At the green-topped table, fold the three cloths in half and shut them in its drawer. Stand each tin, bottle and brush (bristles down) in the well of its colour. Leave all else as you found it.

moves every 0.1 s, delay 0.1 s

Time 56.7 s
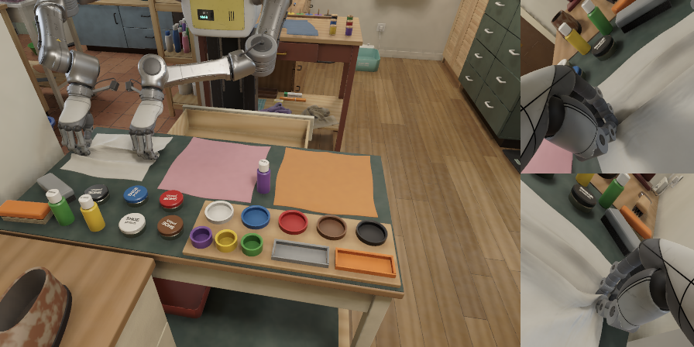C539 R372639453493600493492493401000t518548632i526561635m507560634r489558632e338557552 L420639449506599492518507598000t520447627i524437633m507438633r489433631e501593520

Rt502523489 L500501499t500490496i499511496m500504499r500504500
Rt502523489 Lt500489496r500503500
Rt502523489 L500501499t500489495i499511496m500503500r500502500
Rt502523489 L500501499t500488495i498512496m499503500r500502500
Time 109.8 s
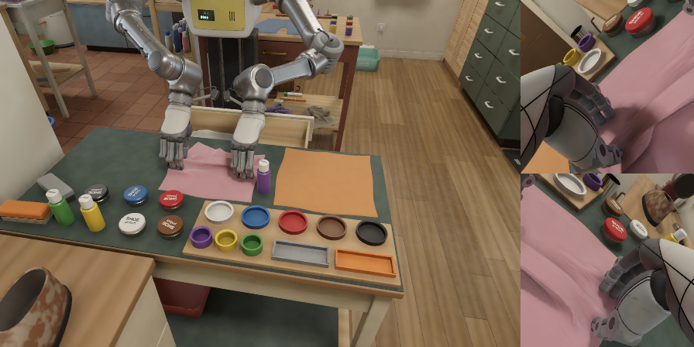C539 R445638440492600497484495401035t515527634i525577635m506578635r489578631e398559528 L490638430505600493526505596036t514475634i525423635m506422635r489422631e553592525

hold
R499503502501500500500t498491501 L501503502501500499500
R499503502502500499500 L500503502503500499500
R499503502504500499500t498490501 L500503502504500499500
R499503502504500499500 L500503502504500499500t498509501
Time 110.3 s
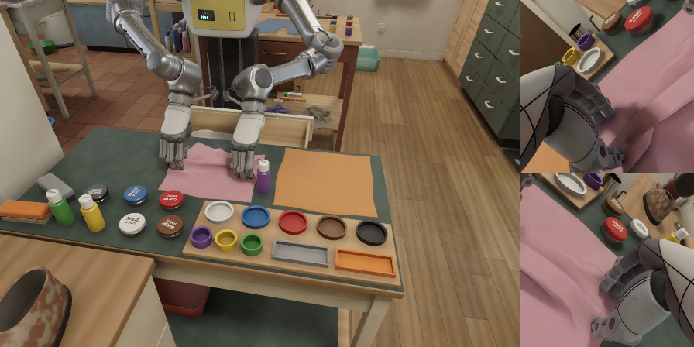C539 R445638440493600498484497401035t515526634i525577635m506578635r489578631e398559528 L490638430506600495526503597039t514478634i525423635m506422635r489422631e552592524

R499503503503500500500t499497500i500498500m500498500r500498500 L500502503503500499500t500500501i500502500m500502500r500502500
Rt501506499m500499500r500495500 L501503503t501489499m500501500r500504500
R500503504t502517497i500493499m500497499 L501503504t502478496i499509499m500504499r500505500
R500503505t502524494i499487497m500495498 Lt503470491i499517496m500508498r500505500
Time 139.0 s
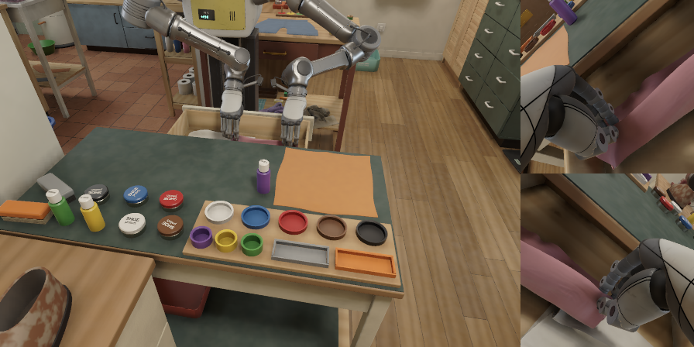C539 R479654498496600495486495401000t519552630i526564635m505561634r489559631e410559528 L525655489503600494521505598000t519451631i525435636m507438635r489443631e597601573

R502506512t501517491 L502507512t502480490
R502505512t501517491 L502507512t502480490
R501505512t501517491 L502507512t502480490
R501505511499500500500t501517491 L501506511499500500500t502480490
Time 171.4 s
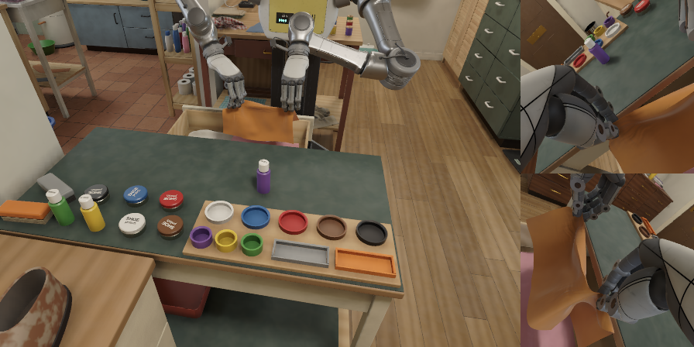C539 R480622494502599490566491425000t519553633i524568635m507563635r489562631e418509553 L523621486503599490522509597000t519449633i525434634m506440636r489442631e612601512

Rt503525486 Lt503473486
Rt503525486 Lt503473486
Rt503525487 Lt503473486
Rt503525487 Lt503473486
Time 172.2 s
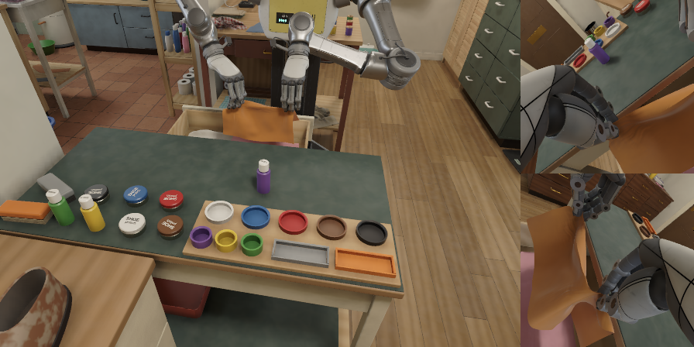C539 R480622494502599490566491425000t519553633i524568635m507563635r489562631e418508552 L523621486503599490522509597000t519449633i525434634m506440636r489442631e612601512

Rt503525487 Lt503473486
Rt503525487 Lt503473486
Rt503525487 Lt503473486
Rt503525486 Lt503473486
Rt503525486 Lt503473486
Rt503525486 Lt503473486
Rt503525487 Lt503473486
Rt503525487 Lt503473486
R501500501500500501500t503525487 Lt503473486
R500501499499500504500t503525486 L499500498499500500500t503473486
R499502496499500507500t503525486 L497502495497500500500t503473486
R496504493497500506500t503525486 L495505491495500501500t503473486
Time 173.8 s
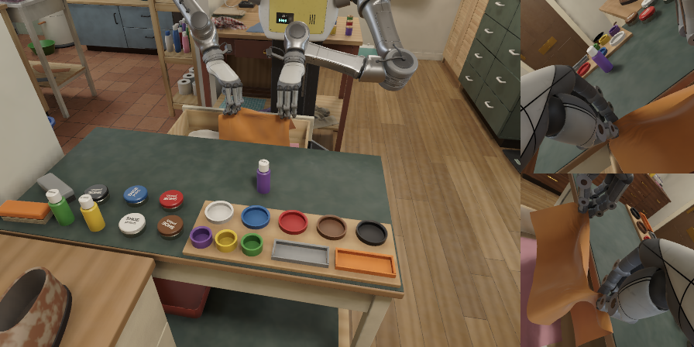C539 R476626488494598483566491426000t519553633i524568635m507563635r489562631e416514551 L520625479503598479522519596000t519449633i525434634m506440636r489442631e610602512

R495514491494500501500t503525486 L495517488493500502500t503473486e501505503
R496517493494500501500t503525486 L496520490492500502500t503473486e501507504
R498519494494500501500t503525487 L498523491492500502500t503473486e502510506
R499520497495500501500t503525487 L499525494494500501500t503473486e502512508
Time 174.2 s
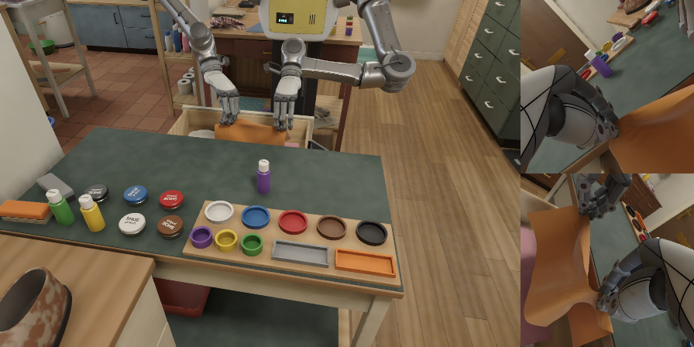C539 R474633484493596475566486427000t519553633i524568635m506563635r489562631e409527552 L517633474501595469521530593000t519449633i525434634m506440636r489442631e610604513

R500520499497501500500t503525487e490535501 L500524497t503473486e501511508
R502518502498501499500t503525486e490535503 L502522500499500501500t503473486e502510507
R503516504499502499500t503525486e491532504 L503518502499500501500t503473486e503508506
R504511505499502500500t503525486 L503513503t503473486
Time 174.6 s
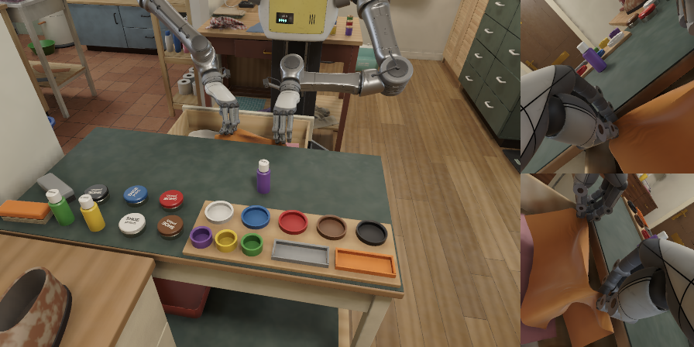C539 R474641483492596472565483426000t519553633i524568635m506563635r489562631e405540553 L517643472500594465521534592000t519449633i525434634m506440636r489442631e611609517

R504507504499502500500t503525487 L503509503t503473486
R503503503t503525487 L503504502t503473486
Rt503525487 Lt503473486
Rt503525487 Lt503473486
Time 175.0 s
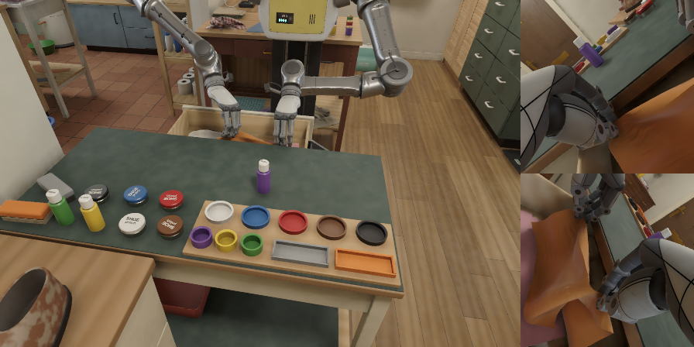C539 R475644484492595471564483425000t519553633i524568635m506563635r489562631e403547554 L518646473500594465521534592000t519449633i525434634m506440636r489442631e612611518

Rt503525486 Lt503473486
Rt503525486 Lt503473486
R501499503t503525487 L501498503t503473486
R502499505501500500500t503525487 L502497506501500500500t503473486
R503499509501501499500t503525487 L503496510502500500500t503473486
R504499511501502499500t503525486 L505496513503500499500t503473486
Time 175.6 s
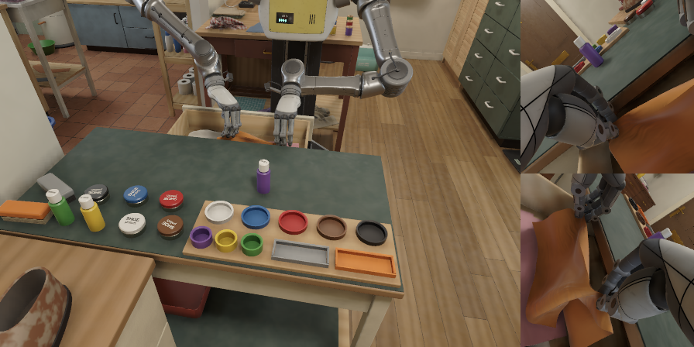C539 R475644485492596472564483425000t519553633i524568635m506563635r489562631e403547554 L518646474500594466521534592000t519449633i525434634m506440636r489442631e612611518

R504499514502503499500t503525486 L505496516503500499500t503473486
R504499516503504499500t503525487 L505497519504500499500t503473486e502501501
R505501518503506498500t503525487 L506500520505500499500t503473486e503501501
R506502519503508498500t503525487 L506501521506500499500t503473486
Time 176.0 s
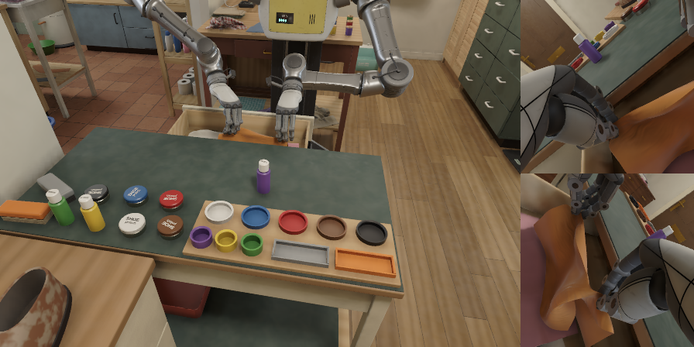C539 R476644491493596475560484421000t519553633i524568635m506563635r489562631e401548556 L520645481500595470521529593000t519449633i525434634m506440636r489442631e614612519

R505503519504510498500t503525487 L506502521507500499500t503473486
R505504519504512497500t503525486 L506503521507500499500t503473486
R505507520504514497500t503525487 L506506521507500499500t503473486
R505508520504515498500t503525487 L506508522506500499500t503473486
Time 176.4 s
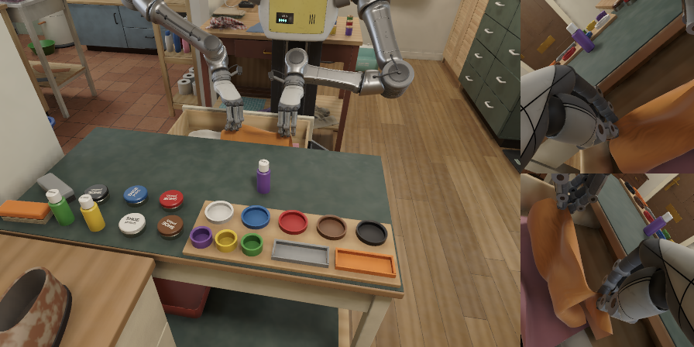C539 R478646499493598481547486413000t519553633i524568635m506563635r489562631e400553558 L522646489502598479522520595000t519449633i525434634m506440636r489442631e615614521

R505509519505515498500t503524487 L506509521506500499500t503473486e501504504
R505510518505515498500t502524487 L506511519506500499500t503473486
R505511517505516498500t502524487 L505513517507500499500t503473486
R504512517505517498500t502524487 L505514516507500499500t503473486
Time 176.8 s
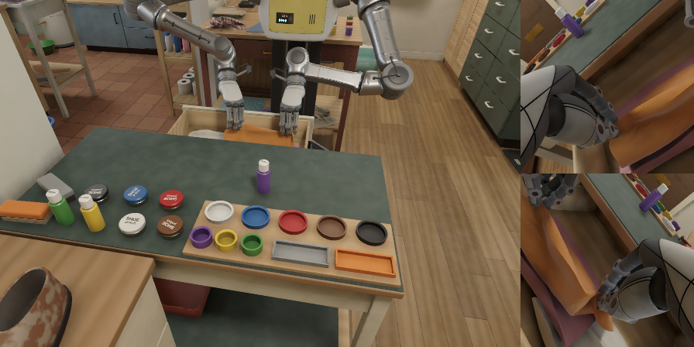C539 R479650507494599489526491404000t519554632i524568635m506563635r489562631e401561557 L524650498503599488522512597000t519449633i525434634m506440636r489442631e616617524

R504513516505516498500t502524487 L505513515506500499500t503473486
R503513514505514498500t502524487 L504514514506500499500t503473486
R503511511505512499500t502524487 L503512512506500500500t503473486
R502509509505511499500t502524487 L503511510506500500500t503473486
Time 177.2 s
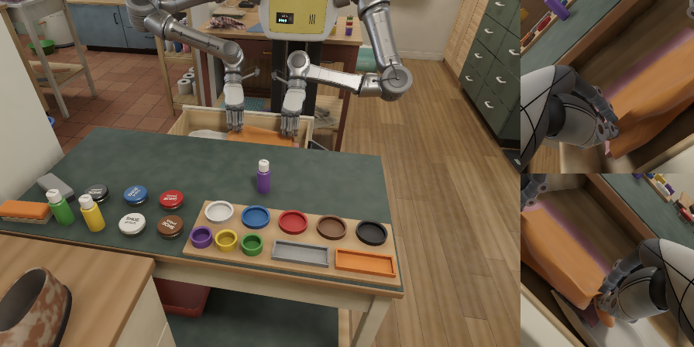C539 R481656514496600498503498400000t519554632i524568635m506563635r489562631e403569555 L526656505504600497522502597000t519449633i525434634m506440636r489442631e617620527

R502507507504508499500t502524487 L503509507505500500500t503473486
R501505505503505500500t502524487 L502506505503500500500t503473486
R501503503t502524487 L501503503t503473486
R501501502501501500500t502524487 Lt503473486
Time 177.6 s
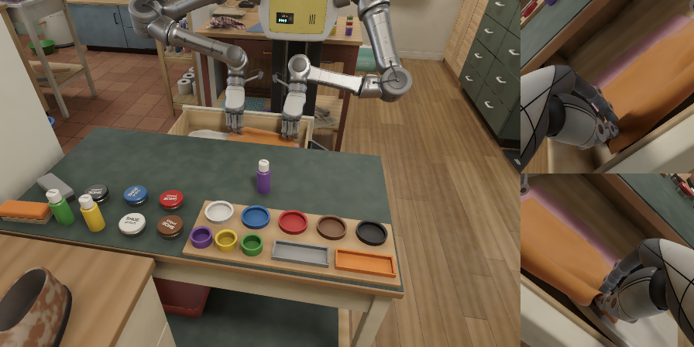C539 R481659517497600505491504401000t519554632i524568635m506563635r489562631e405573554 L527661508504600504522495597000t519449633i525434634m506440636r489442631e618622529

Rt502524487 Lt503473486
Rt502524487 Lt503473486
Rt502524487 Lt503473486
Rt502524487 Lt503473486
Rt502524487 Lt503473486
R500498500t502524487 Lt503473486
Rt502524487 Lt503473486
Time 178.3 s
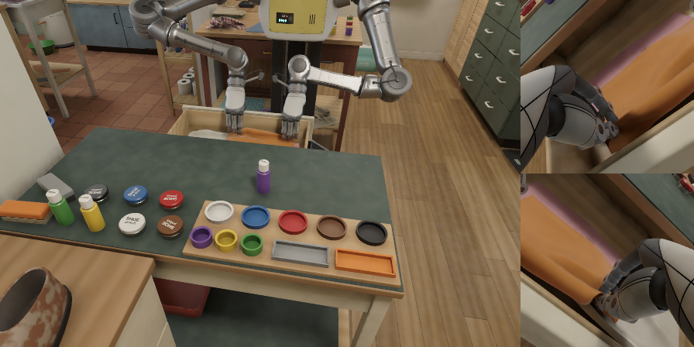C539 R481659517498600506490505401000t519554632i524568635m506563635r489562631e405574554 L527661508504600504522495597000t519449633i525434634m506440636r489442631e618622529

Rt502524487 Lt503473486
Rt502524487 Lt503473486
Rt502524487 Lt503473486
Rt502524487e504493494 Lt503473486
Rt502524487e509481485 Lt503473486
Rt502524487e514471478 Lt503473486
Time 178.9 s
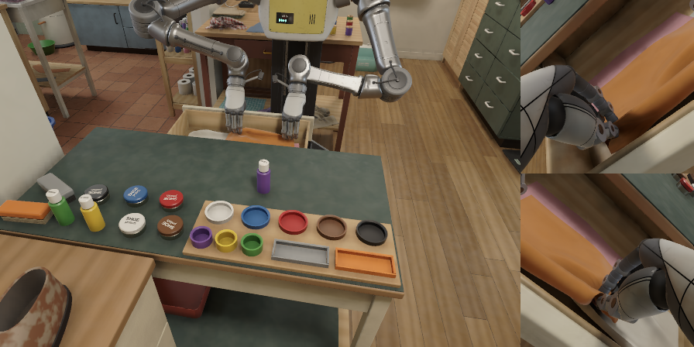C539 R481659517498600506490505401000t519554632i524568635m506563635r489562631e406572553 L527661508504600504522495597000t519449633i525434634m506440636r489442631e618622529

Rt502524487e516469477 Lt503473486
Rt502524487e519469477 Lt503473486
R501499501t502524487e522469476 Lt503473486
Rt502524487e524471476 Lt503473486
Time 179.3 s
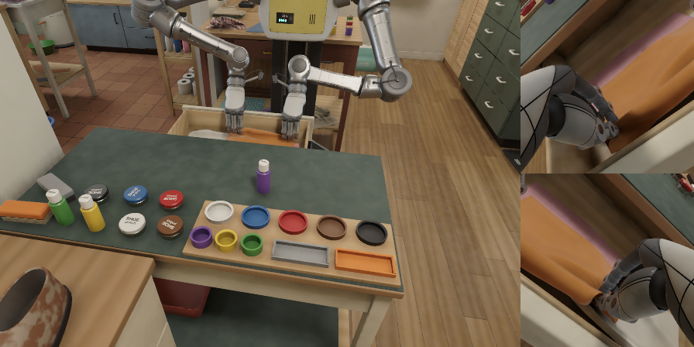C539 R481659517498600505490505401000t519554632i524568635m506563635r489562631e411560544 L527661508504600504522495597000t519449633i525434634m506440636r489442631e618623529

R500496500500500501500t502524487e519476483 L500496500t503473486
R500491499500498501500t502524487e509481493 L500492500t503473486
R500485498499496501500t502524487e502483499 L499485498498500500500t503473486e496494492
R500480497498494501500t502524487e498481503 L499480497497500499500t503473486e495492489
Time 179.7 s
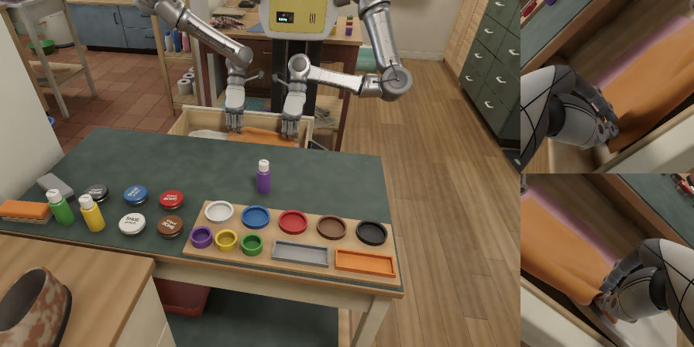C539 R481658516497600505491505400000t519554632i524568635m506563635r489562631e418550538 L527659508504600504522495597000t519449633i525434634m506440636r489442631e618622529

R500474495498492501500t502524487 L498473494497500499500t503473486
R499472493498490502500t502524487 L498471493498500499500t503473486
R499470491497489501500t502524487 L498468491498500500500t503473486
R499469490497488501500t502524487 L498468490497500500500t503473486
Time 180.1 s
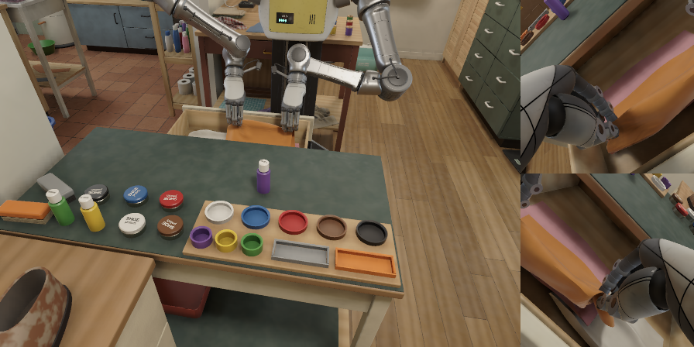C539 R481648514495600501503502400000t519554632i524568635m506563635r489562631e417540540 L526649506505600500522499598000t519449633i525434634m506440636r489442631e615618525

R499468488498486501500t502524487 L498467489t503473486e494483485
R499467486498485500500t502524487 L498466487498500500500t503473486e494481484
R499467485498484500500t502524487 L498466484498500500500t503473486e494481485
R499467484499484501500t502524487 L498467483498500500500t503473486e494482486
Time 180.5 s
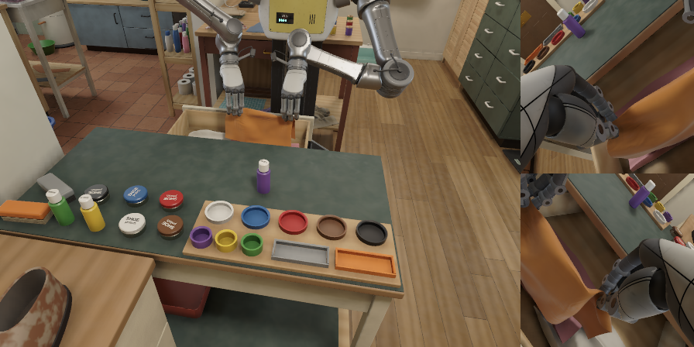C539 R480635508494600497522498403000t519554632i524568635m506563635r489562631e414526547 L525636500505600497522502598000t519449633i525434634m506440636r489442631e613612519

R499468482499484501500t502524487e509462512 L498468482498500500500t503473486e495482487
R499470480499485500500t502524487e513463509 L498470481498500501500t503473486e496478486
R498472478499487500500t502524487e519464505 L497471478498500501500t503473486e501467482
R498474476499489501500t502524487e528463499 L497472476498500500500t503473486e501466483
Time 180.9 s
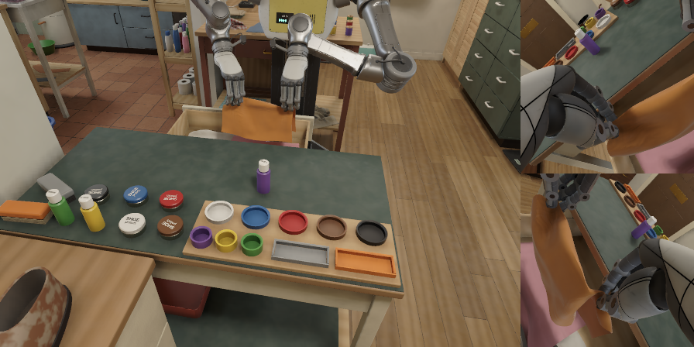C539 R479622500494600493544496411000t519554632i524568635m506563635r489562631e417510553 L524623492504600495522504597000t519449633i525434634m506440636r489442631e610603513

R498475474499490501500t502524487e541460494 L497472474498500500500t503473486e499473487
R497475471498490501500t502524487e555458490 L497474472498500501500t503473486e498479490
R497476470498491501500t502524487e559464489 L497477471497500501500t503473486
R497481472499493501500t502524487e546477489 L497481473t503473486
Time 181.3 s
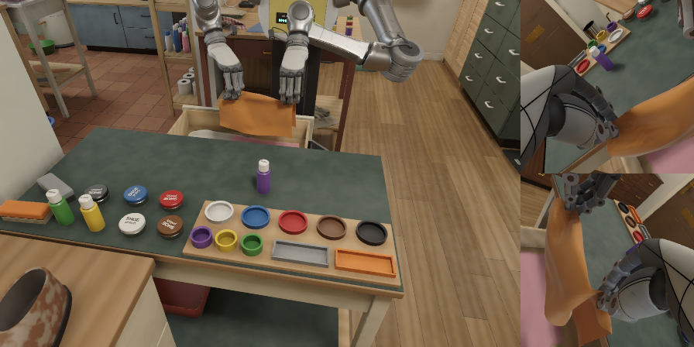C539 R478612489495599490558495419000t519554632i524569635m506563635r489562631e432493552 L522612481504600492522506597000t519449633i525434634m506440636r489442631e610591507

R497486474500495501500t502524487 L496485474498500501500t503473486
R496490471499496501500t502524487 L495490471497500501500t503473486
R495495467498497501500t502524487 L494494467496500501500t503473486
R494499462497498501500t502524487 L494498463496500501500t503473486
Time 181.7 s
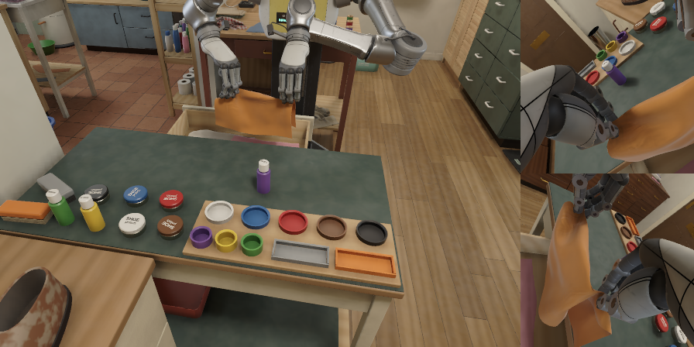C539 R476605476495599489565495424000t519554632i524569635m506563635r489562631e446487548 L520605468504599489522510597000t519449633i525434634m506440636r489442631e608585504

R494500459497498501500t502524487 L494500460495500501500t503473486
R494500460497498501500t502524487 L494501460494500501500t503473486
R494500462497499500500t502524487e504523481 L494501462494500502500t503473486
R495501466497499500500t502524487 L496502467494500502500t503473486
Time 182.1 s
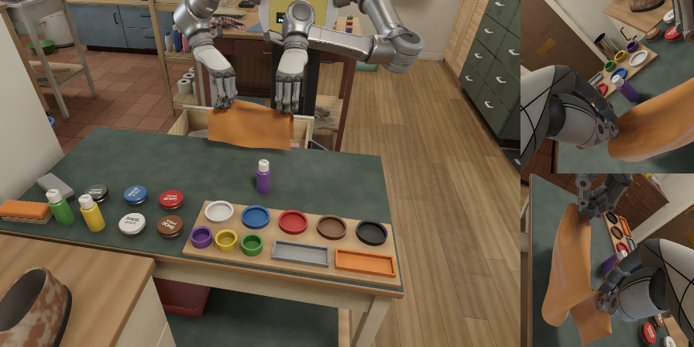C539 R474605459494599486568494427000t519554632i524569635m506563635r489562631e452493541 L517605451503599484522515596000t519449633i525434634m506440636r489442631e605583503

R495502471496500501500t502524487 L496503472495500501500t503473486
R497507476496500501500t502524487 L496508477496500501500t503473486
R497512481497500500500t502524487 L497514480496500501500t503473486
R497517485498500500500t502524487 L498520484t503473486
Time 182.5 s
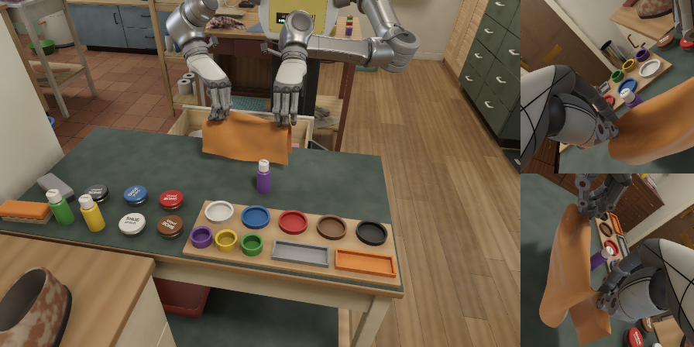C539 R472607446494598482569492428000t519554632i524568635m506563635r489562631e453501535 L515607438502598478522521595000t519449633i525434634m506440636r489442631e602583503

R498518488498500500500t502524487e501524486 L498522488497500500500t503473486
R500516492498500500500t502524487e501521489 L499520493t503473486
R500512496498500500500t502524487e499517492 L500515497t503473486
R500506499t502524487 L501508500t503473486
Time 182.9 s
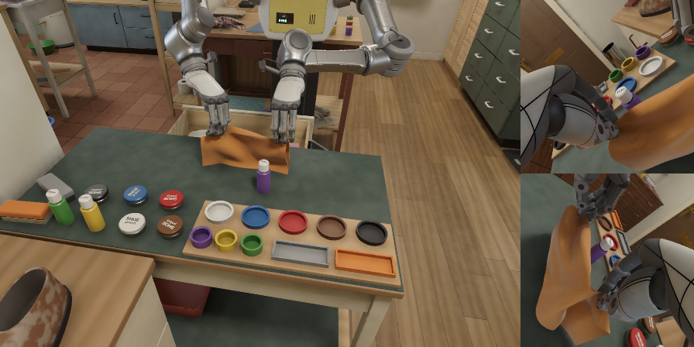C539 R471614440494598481569490428000t519554632i524568635m506563635r489562631e453509530 L514615432502597475521524595000t519449633i525434634m506440636r489442631e600586504

Rt502524487 Lt503473486
R501499502t502524487 L501499501t503473486
Rt502524487 Lt503473486
Rt502524487 Lt503473486
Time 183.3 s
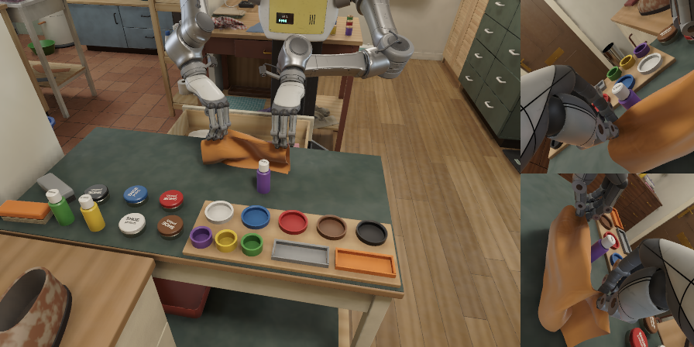C539 R470616439494598480569489428000t519554632i524568635m506563635r489562631e452511529 L514618431502597475521524595000t519449633i525434634m506440636r489442631e600588504

Rt502524487 Lt503473486
Rt502524487 Lt503473486
Rt502524487 Lt503473486
R501499502t502524487 L500499502t503473486
R501500504t502524487 L501499504t503473486
R501500508t502524487 L502500507t503473486
R502501511t502524487 L502501510t503473486
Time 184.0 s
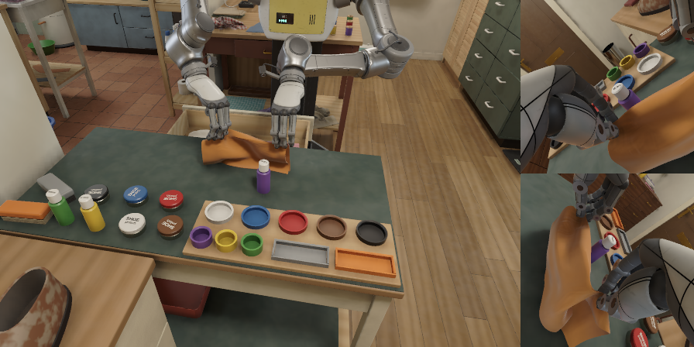C539 R471616440494598480569489428000t519554632i524568635m506563635r489562631e452511530 L514618432502597475521524595000t519449633i525434634m506440636r489442631e600588505

R502502513t502524487 L502502513t503473486
R503504515t502524487 L503503515t503473486
R503506516t502524487 L503505516t503473486
R503508517t502524487 L503508517t503473486
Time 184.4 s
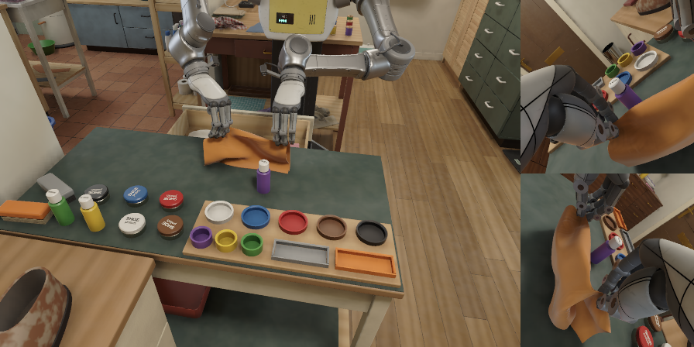C539 R471618444494598479569489428000t519554632i524568635m506563635r489562631e449509531 L515619436502597475521524595000t519449633i525434634m506440636r489442631e602590506

R503510517500501500500t502524487 L503510517501500500500t503473486
R503512518500502500500t502524487 L503511518t503473486
R503514519500503499500t502524487 L503512518502500500500t503473486
R503514519500504499500t502524487 L503512519t503473486
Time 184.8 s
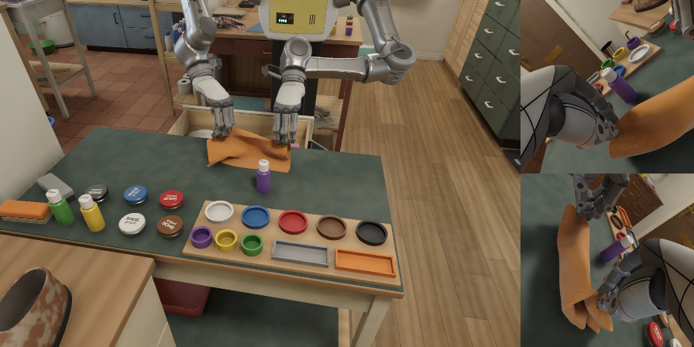C539 R472622451493598479568489427000t519554632i524568635m506563635r489562631e444510533 L516623443501597475521524595000t519449633i525434634m506440636r489442631e605595508

R502513519500506499500t502524487 L503512519502500500500t503473486e505507504
R503513520501508498500t502524487e482514503 L504513519502500500500t503473486
R504512519501509498500t502524487e478517504 L504512519502500499500t503473486
R503511518501510498500t502524487e478518505 L504510519503500499500t503473486
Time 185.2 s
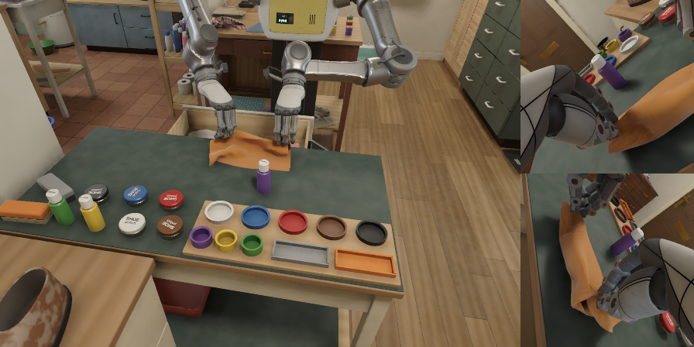C539 R474628459493598480561488421000t519554632i524568635m506563635r489562631e437513535 L517629451501597478521522595000t519449633i525434634m506440636r489442631e608598510

R502509518500512497500t502524487 L503508517t503473486
R502507516500514497500t502524487 L504507515502500500500t503473486
R502505515501515497500t502524487 L503506514502500500500t503473486
R503504514501515498500t502524487 L503504513502500499500t503473486
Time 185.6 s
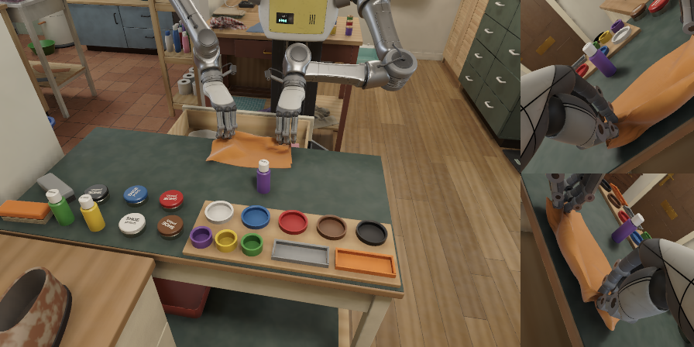C539 R474633466493598482545487412000t519554632i524568635m506563635r489562631e425522539 L519633458502598480521519596000t519449633i525434634m506440636r489442631e610602512

R502504513500516498500t502524487m500491496 L504504513502500499500t503473486
R502503513500516498500t502524487 L503503513502500500500t503473486
R502502514500516498500t502524487 L503503513502500500500t503473486
R502502513501516498500t502524487 L503502513502500499500t503473486
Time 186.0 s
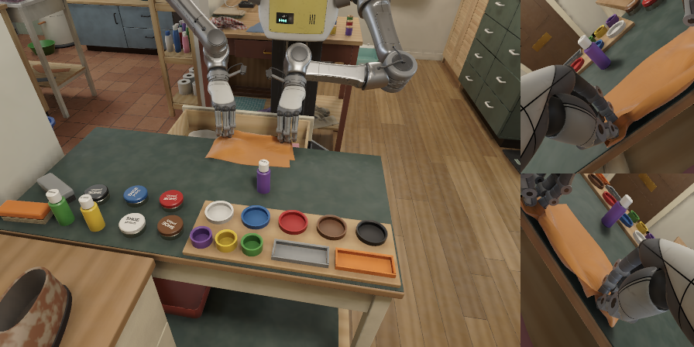C539 R475635472493599485523487404000t519554632i524569635m507563635r489562631e420528540 L520635464502599483522516596000t519449633i525434634m506440636r489442631e611604513

R502502513501515498500t502524487 L503501512502500499500t503473486
R502502512500514498500t502523487 L503501512t503473486
R502500510500512499500t502523487 L503501510502500500500t503473486
R501500508501510499500t502523487 L502500508t503473486
